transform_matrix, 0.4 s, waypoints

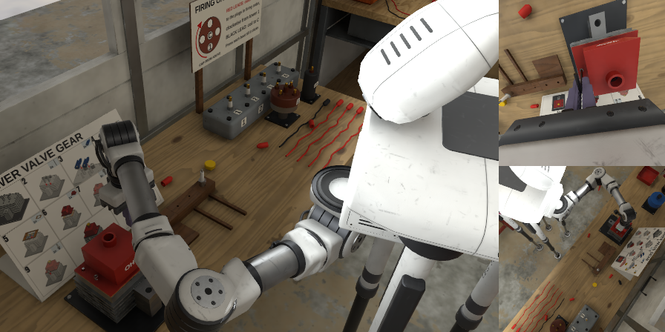R 674 69 200, 0 0 -100, 29 96 0, 4. Base. Camera 256 667 957, 20 -74 -64, -95 -30 5
matrix: -0.957 0.290 -0.001 0.674 0.290 0.957 0.003 0.069 0.002 0.002 -1.000 0.200; gripper: 0.004
base: 0.000 0.000 0.000

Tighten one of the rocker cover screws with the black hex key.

matrix: -0.826 -0.564 -0.003 0.674 -0.564 0.826 0.002 0.069 0.002 0.003 -1.000 0.213; gripper: 0.000
